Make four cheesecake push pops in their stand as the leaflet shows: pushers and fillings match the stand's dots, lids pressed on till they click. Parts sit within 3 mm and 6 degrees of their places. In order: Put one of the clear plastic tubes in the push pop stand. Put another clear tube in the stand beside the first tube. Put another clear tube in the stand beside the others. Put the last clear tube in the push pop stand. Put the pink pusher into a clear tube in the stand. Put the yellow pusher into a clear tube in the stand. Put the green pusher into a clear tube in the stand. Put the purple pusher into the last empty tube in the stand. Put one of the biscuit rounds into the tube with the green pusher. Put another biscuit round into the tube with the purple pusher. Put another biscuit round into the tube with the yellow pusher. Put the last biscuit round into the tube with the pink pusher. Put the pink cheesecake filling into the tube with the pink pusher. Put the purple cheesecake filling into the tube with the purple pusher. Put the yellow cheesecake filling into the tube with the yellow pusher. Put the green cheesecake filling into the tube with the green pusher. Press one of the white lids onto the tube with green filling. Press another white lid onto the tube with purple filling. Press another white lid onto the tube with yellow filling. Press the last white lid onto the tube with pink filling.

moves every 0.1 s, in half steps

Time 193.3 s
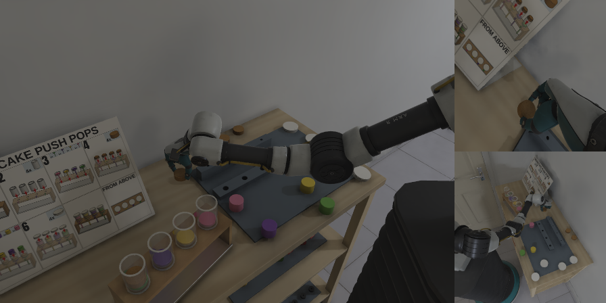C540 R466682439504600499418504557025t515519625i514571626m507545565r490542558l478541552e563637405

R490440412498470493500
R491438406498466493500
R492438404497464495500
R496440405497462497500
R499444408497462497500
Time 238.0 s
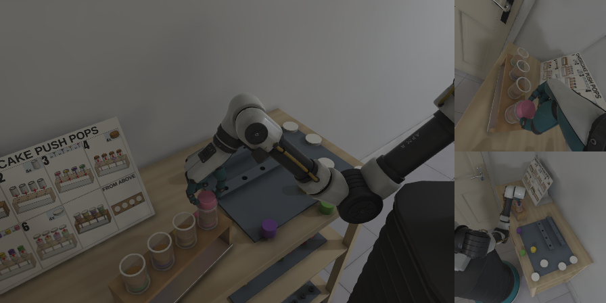C540 R490654388501600501409501459026t515518625i515572625m506545564r490542558l478541552e574648385

Rt500496500i500504500
Rt500492500i500509500m500499502r500500502l500500502
Rt500495500m500499505r500500503l500500503
Rm500499507r500500504l501498505
Rm500500506r500500503
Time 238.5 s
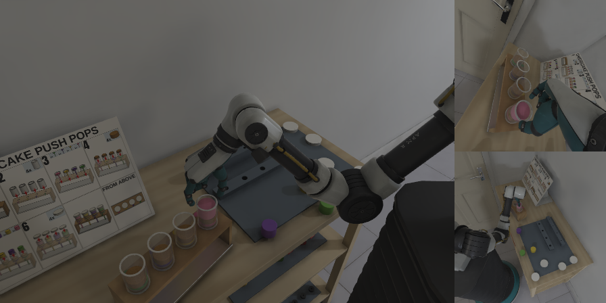C540 R490654388501600501409501459036t515512625i515581626m506543570r490542561l479540556e574648385

Rt500501500m500500504l500498503
Rm500500503r500500502l500500502
Rl500500502
Rr500500502
Rr500499501
Rt500498500i500501500
R505490497r500499501
R507482498i500501500
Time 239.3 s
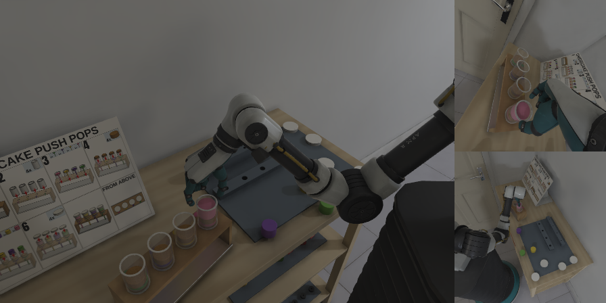C540 R490653388501600501409501459037t515511625i515582626m506543574r490541565l479539560e574648385

R512474501r500499501
R519470505
R534474512498500499500
R548482516497498497500
R563496520495496496500
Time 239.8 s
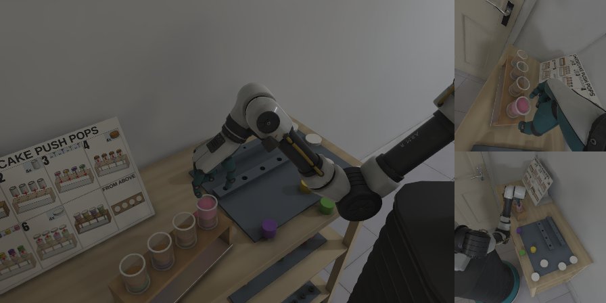C540 R496648391501600500409501459038t515511625i515582625m506543574r490540566l479539560e575649388

R570506524493494496500
R576520526491492495500
R576530526490490493500
R573542521490490493500
R568552517488490492500
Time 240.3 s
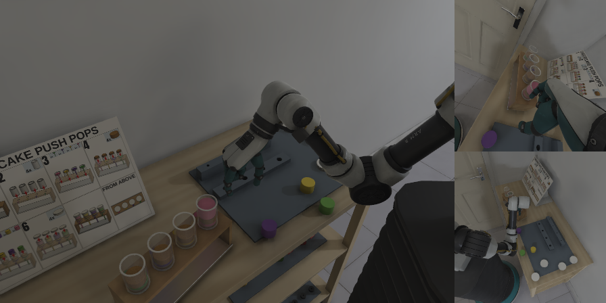C540 R512653396505600494411501454038t515511625i515582626m506543574r490540566l479539560e591656407

R563564512488490492500
R558572508488490492500
R551578504489490495500
R543580504491492495500
R532578503492494498500
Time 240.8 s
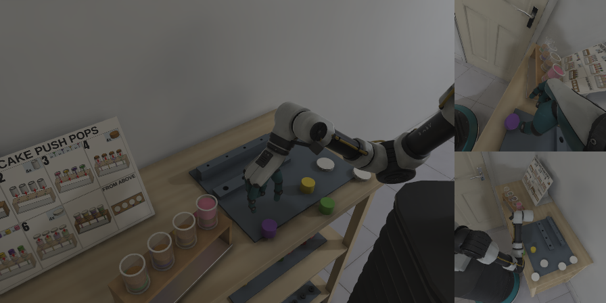C540 R527672399511598485416501446038t515511625i515582626m506543574r490540566l479539560e613657424

R522574502
R514566502498498499500
R506556500
R502544499
R501536498
